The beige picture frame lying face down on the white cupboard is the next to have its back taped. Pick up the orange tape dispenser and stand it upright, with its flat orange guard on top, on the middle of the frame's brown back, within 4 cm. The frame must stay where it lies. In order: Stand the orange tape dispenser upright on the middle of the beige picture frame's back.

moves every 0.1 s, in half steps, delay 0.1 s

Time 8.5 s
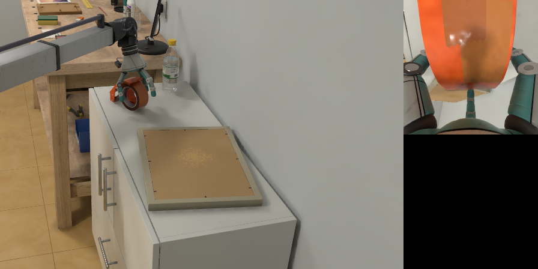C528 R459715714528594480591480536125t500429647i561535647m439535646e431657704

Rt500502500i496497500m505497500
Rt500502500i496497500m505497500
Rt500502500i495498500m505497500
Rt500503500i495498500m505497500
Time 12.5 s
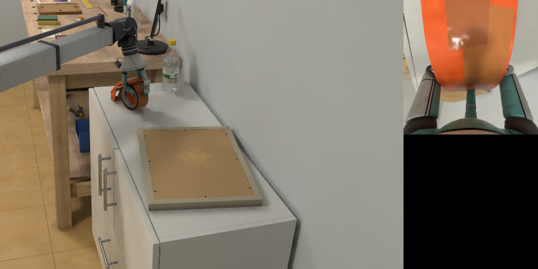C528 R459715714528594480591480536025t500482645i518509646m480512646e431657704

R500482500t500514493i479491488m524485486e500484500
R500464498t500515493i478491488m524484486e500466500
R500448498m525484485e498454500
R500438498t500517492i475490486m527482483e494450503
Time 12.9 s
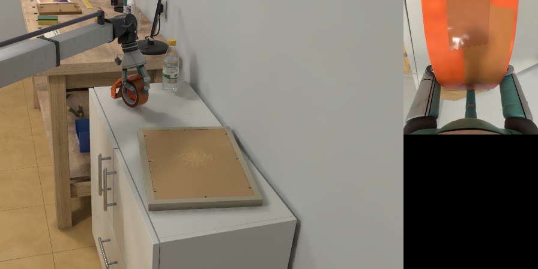C528 R459710714528594479591480536025t500482645i518509645m479512646e430654704

R498438500t500519490i473489484m530481480e494452505
R498440500e496452502
R500450500e504452498
R502468500m529481481e507468495
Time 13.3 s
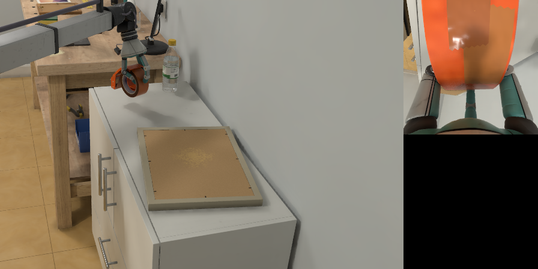C528 R459700714530593479591479536024t500482645i518509645m480512646e430644705

Re506488495
hold
R498502500
Ri472490484m529481480
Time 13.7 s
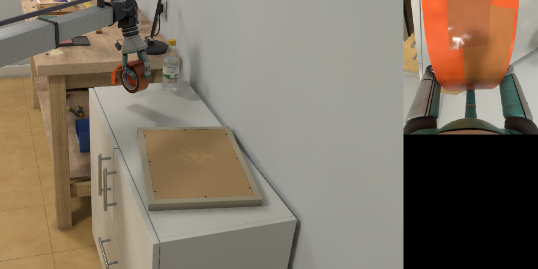C528 R459697714528594479591480536024t500482645i518509645m480512646e431639704

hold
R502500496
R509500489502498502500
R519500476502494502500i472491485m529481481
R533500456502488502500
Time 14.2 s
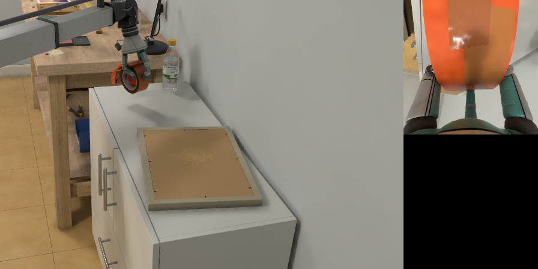C528 R459697714528594480591480536024t500482645i517509645m479512646e431639703

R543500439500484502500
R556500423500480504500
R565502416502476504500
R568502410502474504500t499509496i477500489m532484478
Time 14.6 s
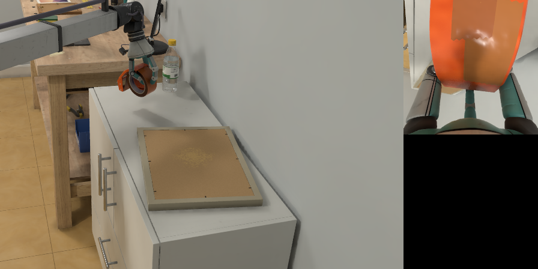C528 R468697703529594483587481545016t500489641i513503642m478508646e438639691

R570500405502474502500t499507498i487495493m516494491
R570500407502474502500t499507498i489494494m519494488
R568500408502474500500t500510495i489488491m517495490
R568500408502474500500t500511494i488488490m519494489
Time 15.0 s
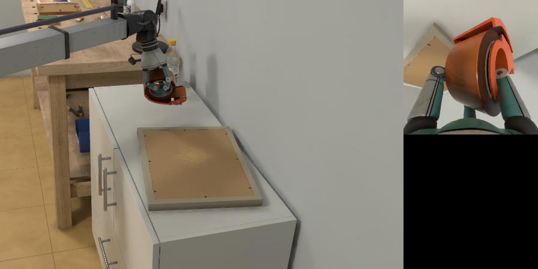C528 R482698685530595489578482560000t500493641i502506639m491500640e449639671

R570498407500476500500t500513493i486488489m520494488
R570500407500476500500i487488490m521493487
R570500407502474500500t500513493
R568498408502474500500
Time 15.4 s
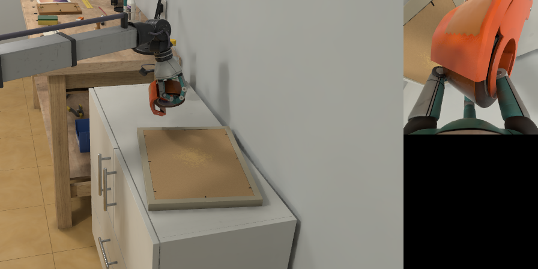C528 R496698667531595495566482573000t500494641i501505640m491500641e460639652

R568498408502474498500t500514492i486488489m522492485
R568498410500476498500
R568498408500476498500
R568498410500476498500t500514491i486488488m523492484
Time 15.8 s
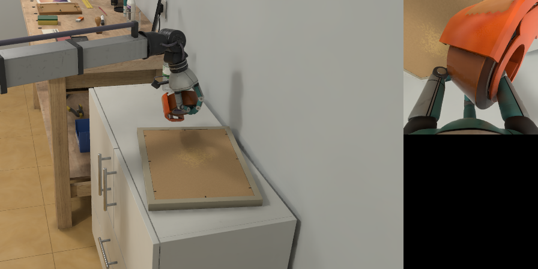C528 R510698649532595501552481583000t500494642i501505641m491500642e471639632

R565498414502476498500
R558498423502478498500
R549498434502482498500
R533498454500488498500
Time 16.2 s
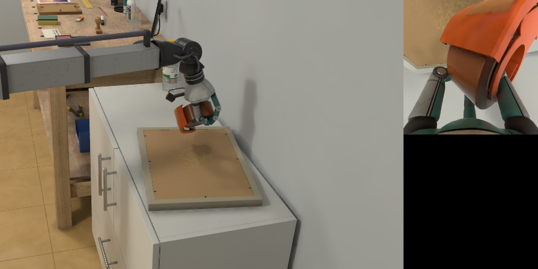C528 R523697632533594506537481591000t500494642i501505641m491500642e482639614

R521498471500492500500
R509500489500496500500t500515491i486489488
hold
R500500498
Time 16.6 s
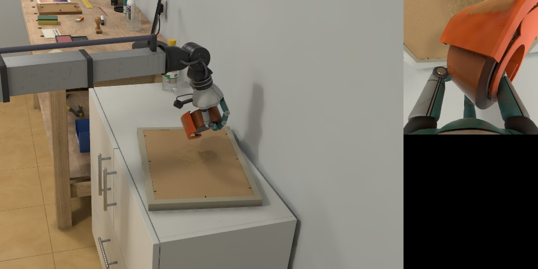C528 R528697625533594509531480593000t500494642i501505641m491500642e486639607

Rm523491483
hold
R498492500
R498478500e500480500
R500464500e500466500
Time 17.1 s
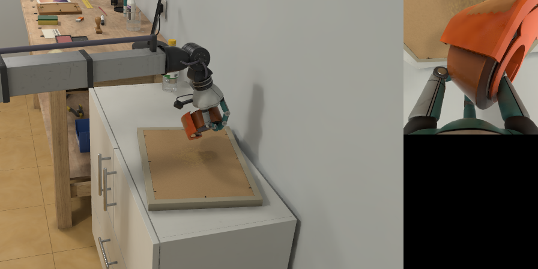C528 R528697625534594508531480593000t500494642i501506641m491500642e486639607

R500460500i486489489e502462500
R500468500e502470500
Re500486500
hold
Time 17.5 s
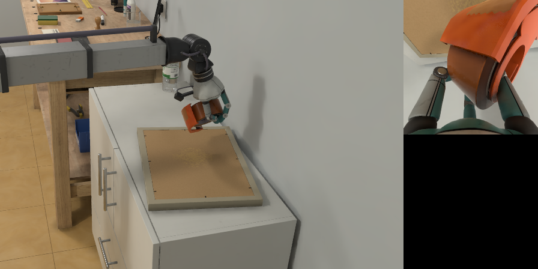C528 R528690625534594508531480593000t500494642i501506641m491500642e486632607

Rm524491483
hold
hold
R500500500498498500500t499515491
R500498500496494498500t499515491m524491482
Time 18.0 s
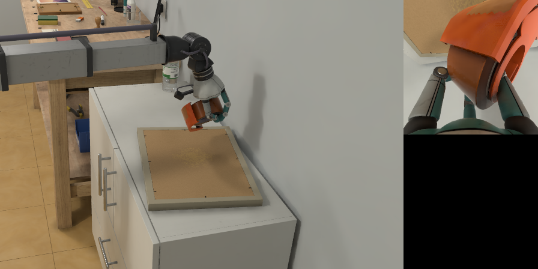C528 R528690625534594508531481593000t500494642i501506641m491500642e486632607

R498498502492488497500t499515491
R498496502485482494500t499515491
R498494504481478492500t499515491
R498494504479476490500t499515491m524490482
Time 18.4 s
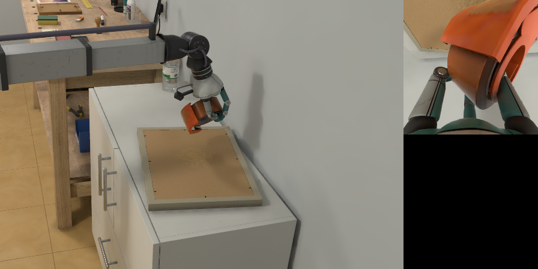C528 R528689625537593504522487597000t500495642i501506641m491500642e485632609

R498492504477474491500
R498492504475474491500t499515490
R499490506473474493500t499515490
R499490506473474493500t499515490
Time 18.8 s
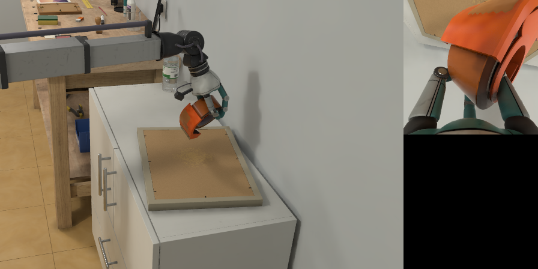C528 R528688626543590496504503600000t500495642i501506641m491500642e482632614

R497488506473474493500t499515490i486489489
R496488504473476495500t499515490
R497488506471476495500t499515490
R497486508471476495500t499515490m525490481
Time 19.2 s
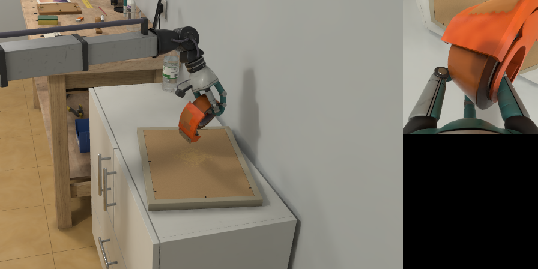C528 R528685627549586487487522597000t500495642i501506641m491500642e478632619

R497486508471476495500t499515490
R496484504471476497500t499515490
R497484506470476497500t499515490i486489489
R495482509470476497500t499515490
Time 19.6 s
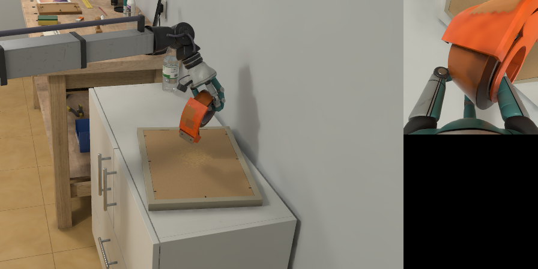C528 R528682628554581479472541587000t500495642i500506641m491500642e475632625

R495482509470478499500t499515491
R495482507470478499500t499515491i486489490
R495480509468478500500t499515491
R493480509468480500500t499515490
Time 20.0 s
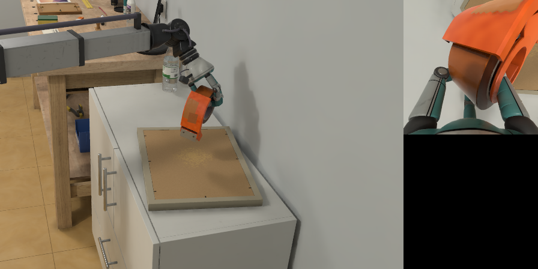C528 R527678629559575472460558571000t500495642i500506641m491500642e472632630

R493478509468480502500t499515490i486489489m526490480
R493478509468480502500t499515490
R493478511466480502500t499515490
R491478511466482502500t499515490
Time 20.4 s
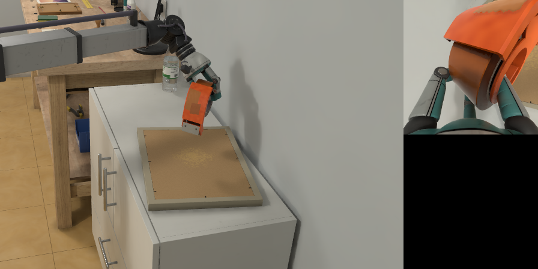C528 R526674631564568464451572550000t500495642i500507641m491500642e468632636

R491478511466482502500t499515490
R491474511466482504500t499515490
R491474513466484504500t499515490
R491474513466486504500t499515490
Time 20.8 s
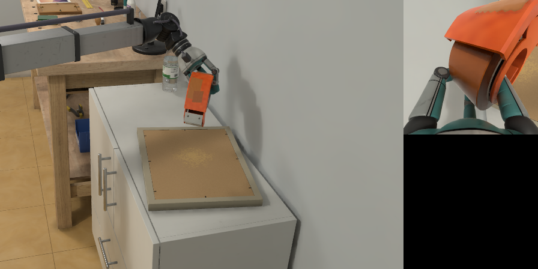C528 R524669633568560457446580526000t500495642i500507641m491500642e465632641

R491476511470486503500t499515490
R491480509474488505500t499515490
R495486507480492504500t499515490
R496490504486496504500t498515490
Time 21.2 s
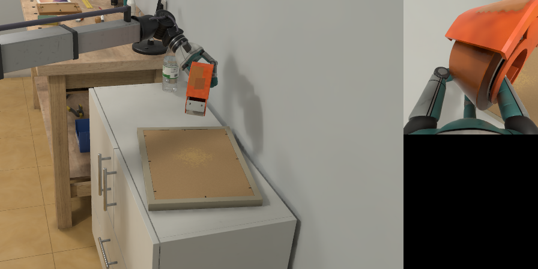C528 R523665635570553453442582505000t500495642i500507641m491500642e462632646

R498494502494498501500t498515490
Rt498515490m527490479
Rt498515490i487489489
Rt498515491i487489490
Rt498515491
R500496500494500503500t498515490
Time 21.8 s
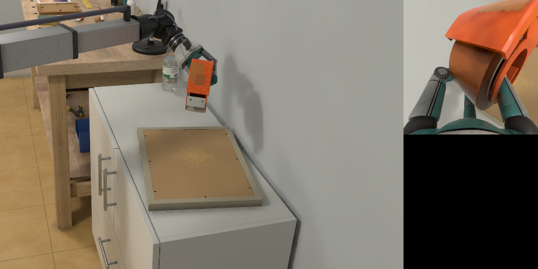C528 R523664636571551452442582501000t500495642i500507641m491500642e462632647

R500490500488500503500t498515490
R502486502484500502500t498515490i487488490
R502484502482500502500t498515490
R502486502484500502500t498515490
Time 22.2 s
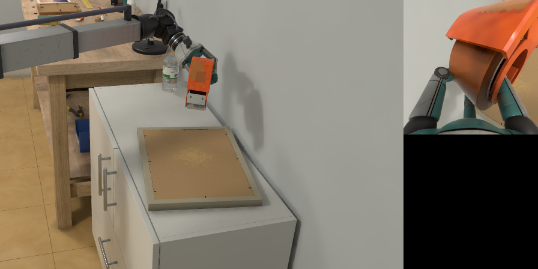C528 R523662636571549448441581496000t500495643i500507642m491500642e462632649

Rt498515491
Rt498515491m528490479
Rt498515490
Rt498515490
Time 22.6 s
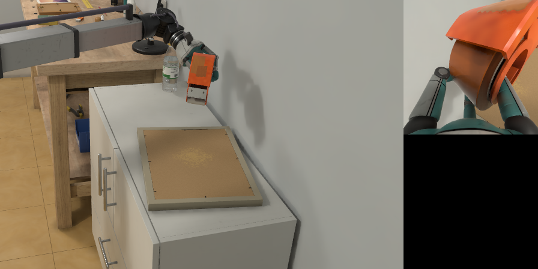C528 R523660636570546445441580491000t500495643i500507642m491500643e463632651

Rt498515490
R500506500t498515490e500506500
R500516500t498515490m528490478e500516500
R500528500t498515490e500528500
R498538500t498515490e498538500
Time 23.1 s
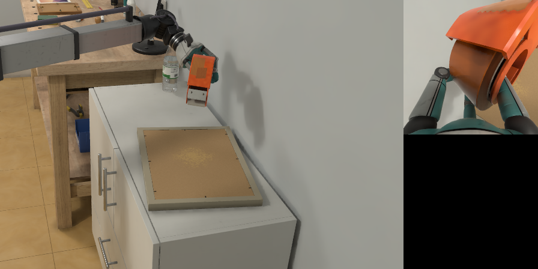C528 R523662636570545445441580491000t500495643i500507642m491500643e463633651

R498548500t498515490i488488490e500544500
R498558500t498515490e502548498
R500560500t498515490e504548498
R500558500t498515490e502548498
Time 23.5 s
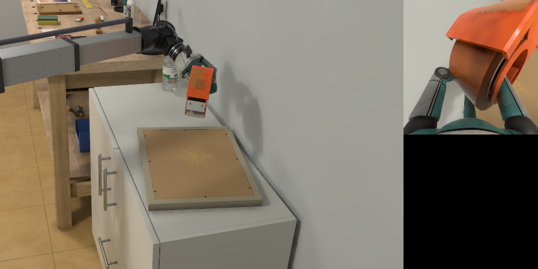C528 R523672636570546446440580491000t500495643i500507642m491500643e463642651

R500556500t498515490e502548498
R500554500t498515490m529490478e502548500
R500554500t498515490e500548500
R500552500t498515490e500548500
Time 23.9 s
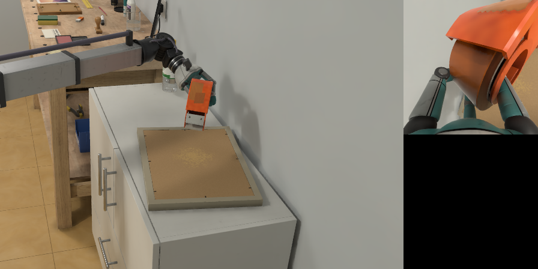C528 R523682636570547446440579492000t500495643i500507642m491500643e463652651

R498556500t498515490e500548498
R498554500t498515490m529490477e500548498
R500556500t498515490e500548498
R500552500t498515490e500548500
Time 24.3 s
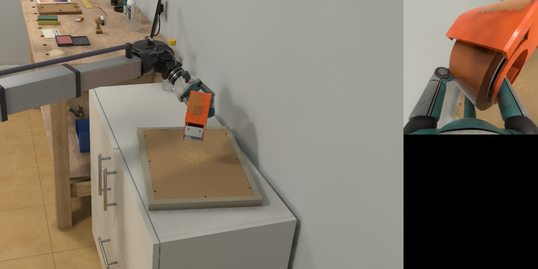C528 R523692636570547446440579492000t500495643i500507642m491500643e463662651

R500552500t498515490e500548500
R498552500t498515490e500548498
R500556500t497515490e500548498
R500554500t497515490e500548498
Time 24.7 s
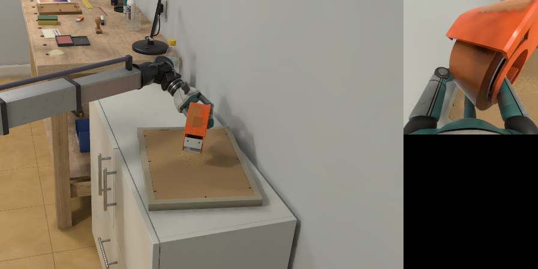C528 R523702636570547446440580492000t500495643i500507642m491500643e463672651

R500548500t497515491e500548500
R498540500t497515491e496548500
R498528498t497515491i489488491e496534500
R500514498t497515490e500518500
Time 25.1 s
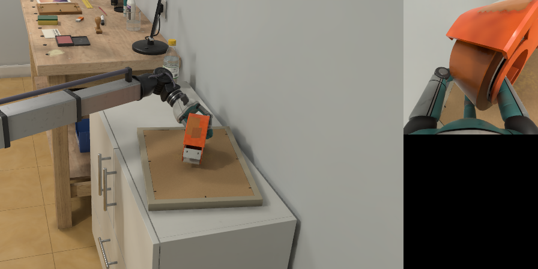C528 R523711636570546445441580491000t500495643i500507642m491500643e463682651

R500502500500500502500t497515490
R500500500t497515490
Rt497515490
Rt497514490
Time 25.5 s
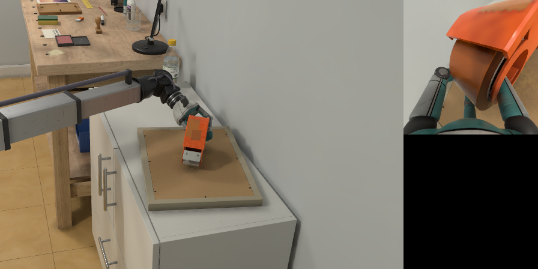C528 R523712636570546446440580491000t500495643i500507642m491501643e463684651

Rt497514490
R500502500t497514490m530490476
R500510500t497514491e498514500
R500522500t497514491e498524500
R498528500t497514491e498530500
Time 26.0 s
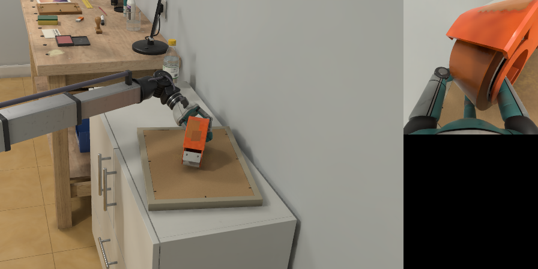C528 R523713636570546445441580491000t500495643i500507642m491501643e463684651

R498520500t497514491e498524500
Rt497514491e498510500
Rt497515491
Rt497515491
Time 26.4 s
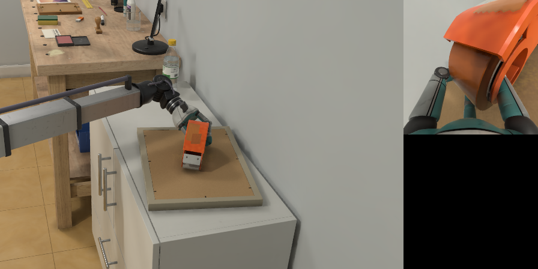C528 R523717636570546445441580491000t500495643i500507642m491501642e463689651

Rt497515490
R500500500t497515490
R500502500500500500500t498511494i492492494m522491485
Rt499503498i497497498m507497496
R500500500t500499500i501500500m500501500
hold
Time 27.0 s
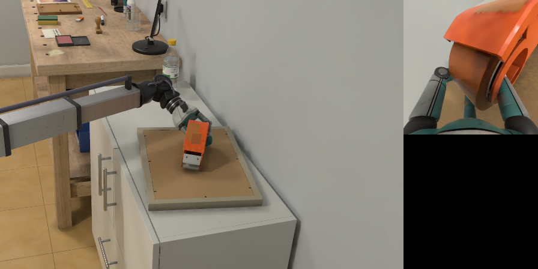C528 R523717636570546446441580491000t500494643i501507642m490500643e463688651

R500498502m502500499
R500498504498500498500m502500499
R501496506t500499499i501500500m500501499
R499494506498500498500t500494500i506503501m497504500
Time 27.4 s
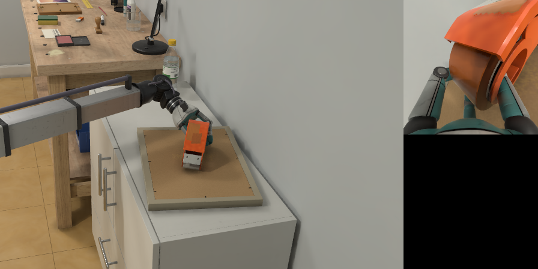C528 R523716636571545445441580490002t500493644i502508642m489501644e463688652

R497492506498500498500t500495501i507501502m498504501
R497492508498500496500t500491502i510502502m495506501
R495492509t500494502i511501502m495507502
R493492507498500498500t500492502i515503502m491510502
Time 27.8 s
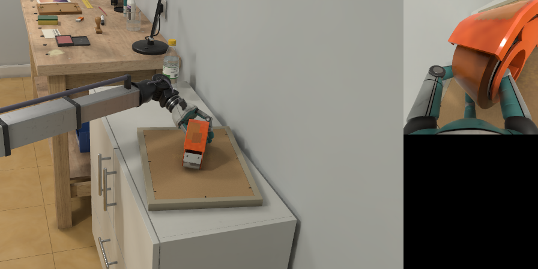C528 R523715638572542444443582489014t500485645i510510644m485506644e462689653

R493494505498500498500t500496501i513502502m493508502
R493494505t500493501i513503502m491508502
R491494505500500498500t500492501i507503501m490508501
Rt500489500i505504500m492504500
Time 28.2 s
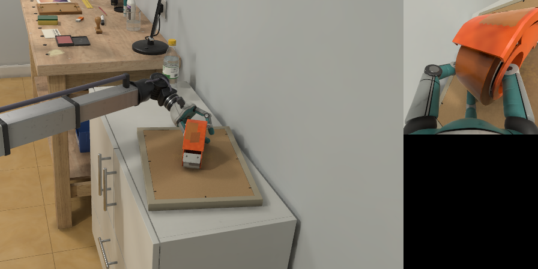C528 R521713639572541444444582488037t500478646i525513647m476515647e460689655

Rt500489500i504504500m493503500
Rt500488500i506505500m493503500
Rt500489500i508506500m492504500
Rt500491500i507505500
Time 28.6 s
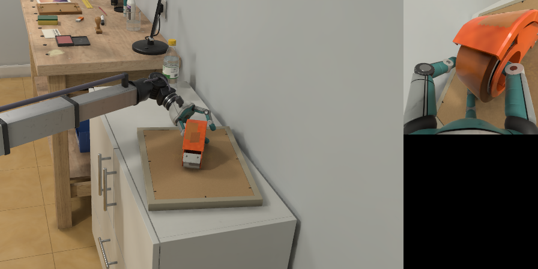C528 R521713639572540444445583488058t500464647i531518647m466520647e459688655

Rt500495500m497501500
Rt500499500i501501500m501499500
R500500504t500497500i503502500m498501500
R501500508t500499500i502501500m499500500
R499500510t500496500i504502500m496502500
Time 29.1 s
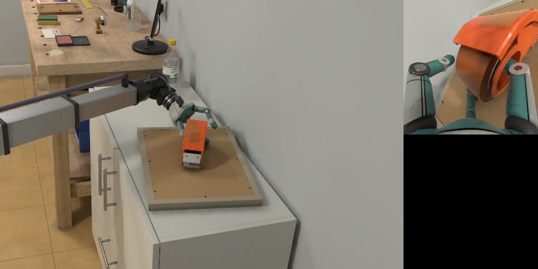C528 R521713639572540444445583488069t500457647i537522647m463522647e459688655

R499500508t500499500i501500500m499500500
R497498508t500496500i504502500m497502500
R495498507498500498500t500494500i506503500m495503500
R491496505t500490500i509505500m492505500
